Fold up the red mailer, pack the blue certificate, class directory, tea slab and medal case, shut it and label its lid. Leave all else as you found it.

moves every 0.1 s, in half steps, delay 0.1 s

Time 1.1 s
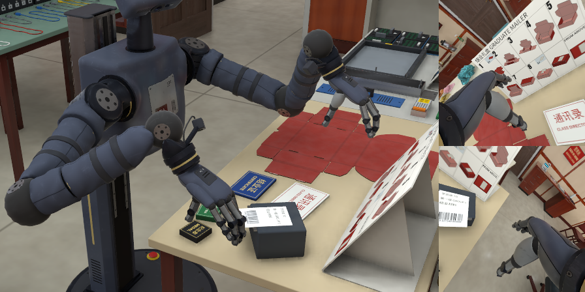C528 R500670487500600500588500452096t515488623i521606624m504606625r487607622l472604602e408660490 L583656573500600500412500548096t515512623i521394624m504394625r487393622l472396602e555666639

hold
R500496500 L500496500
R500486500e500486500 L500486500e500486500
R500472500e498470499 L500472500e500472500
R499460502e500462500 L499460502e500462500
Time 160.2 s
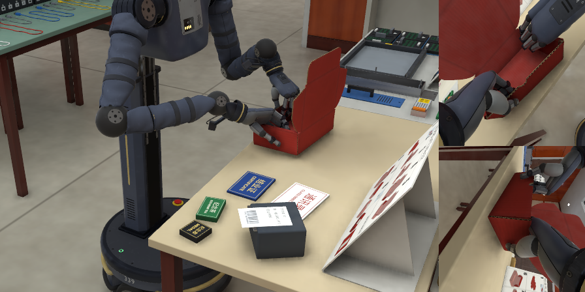C528 R548698635564561453564492577010t516543624i520568624m504569624r487567622l472569609e431668606 L555697682501600499437501577000t517462624i523449625m504452623r488455621l473451609e518687768

R502530501
R500532500 Li496520490m500505498
hold
hold
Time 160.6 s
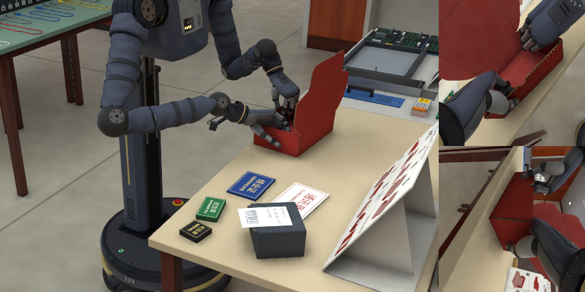C528 R548700635563563454564492576012t515542624i520568624m504569624r487567621l472569609e432668606 L555697682501600499437501577000t517462624i522448625m504452624r488455621l473451609e518687768

hold
hold
R500516500 L500504500
R503508499489496490500 L501500498501498503500
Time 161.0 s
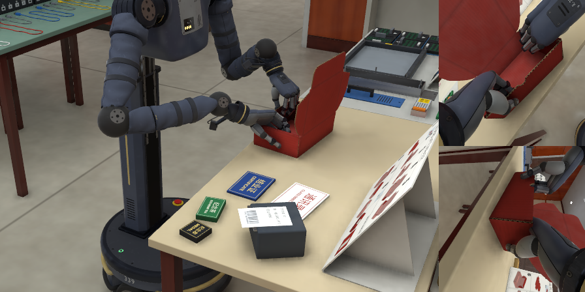C528 R548700635562564454564492576012t515542624i520568624m504569624r487567621l472569609e432668605 L555697682501600499437501577000t516461624i522448625m504452624r488455621l473451609e518687768

R510504498490492488500 L504500497501492503500
R519502499492488489500 L503500499500488500500
R527504496493484492500 L501500498500488500500
R530504495495482493500t499510497 L502500496500488500500
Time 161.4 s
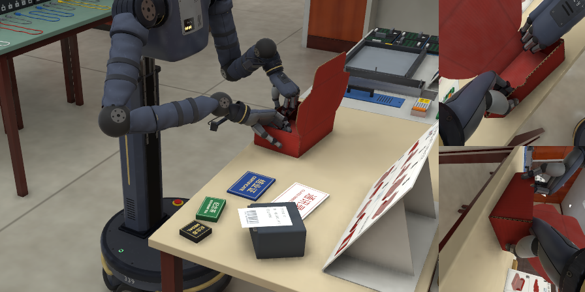C528 R550699635565562456561493579012t517542624i520568624m504569624r487566621l472569609e433667604 L555697682500600500433500574000t516462624i522449625m504451624r488455621l473451609e517688766

R520506497 L504500497
hold
hold
hold
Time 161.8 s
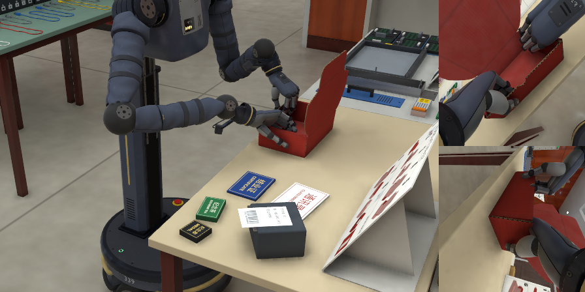C528 R554699635568561460555493583011t517542625i520568624m504569624r487567621l472569609e437663600 L556696682500600500429500570000t516462624i522448625m504452624r488455621l473451609e516688765

Rt499509497m500501501 Lt499476489i497516492m501504497r500501499
Rt499500499i501503501m500503501r500502500l500503500 Lt499491497i499506498m500501499
Rt498485500i501507501m500506501r500506500l500508501 Lt500501500i499499500m500499500r500499500l500499500
Rt498475500i500509501m500508501r500511500l500509500 Lt498501500i497497500m499497501r500497501l500498500
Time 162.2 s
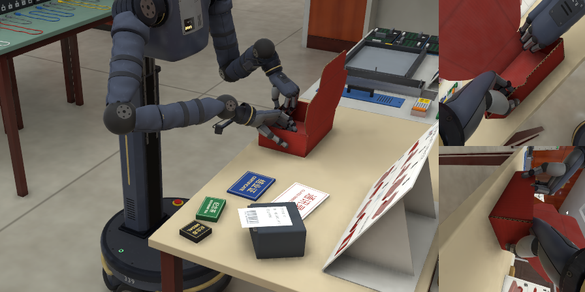C528 R554699635569561460555493583018t516539625i521571625m504572625r487569621l472573609e437663600 L556696682500600500429500570000t518464624i523448626m504452624r488455621l473451609e516688765

Rt499476500i500507500m500506500r500510500l500508500 Lt499502500i499496500m500496501r500495501l500496500
Ri500504500 Lt499503499i500496500m500495500r500495500l499495500
Lt499511500i499487500m500488500r500483501l499485501
Lt498519500i499481500m500479501r500474502l499477500
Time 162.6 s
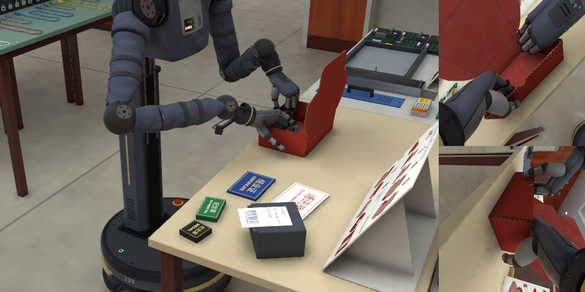C528 R554699635569560460554492584047t515516625i521578625m504578625r487579621l473580609e437663600 L556696682500600500429500570007t517467624i522444625m504447624r488450621l473447609e516688765

Lt499517500i499481500m500483501r500479501l500476500
Lt499510500i499487500m500485501r499484499
Lm500491500l501492499
hold
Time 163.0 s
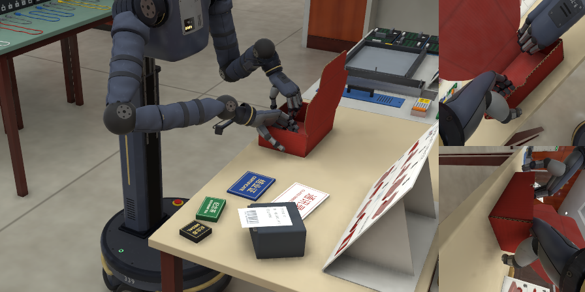C528 R554699635569560460554492584048t515515625i521578625m504578625r487579621l473581609e437663600 L556696682500600500429500570047t515485624i521422625m504424625r488423622l472420610e516688765

hold
hold
R501504498 L500498500
R501492498 L500482500e523494499
R501476498 L501464498e543488496
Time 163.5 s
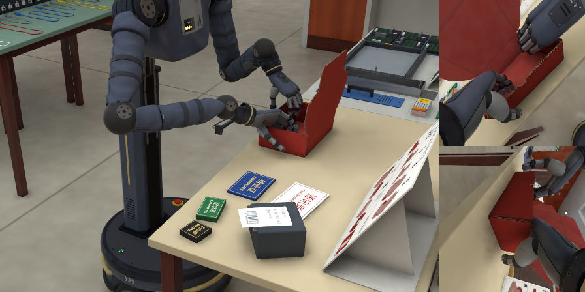C528 R554698635569560460555493583048t515515625i521578625m504578625r487579621l473581609e437663600 L556695682500600500429500570049t515485624i521422625m504421625r487421621l473419609e518688765

R499454502 L501456498e539490487
R494438506 L500456500e527492478
R490428506 L497456501
R489428503500500500500 L501458503
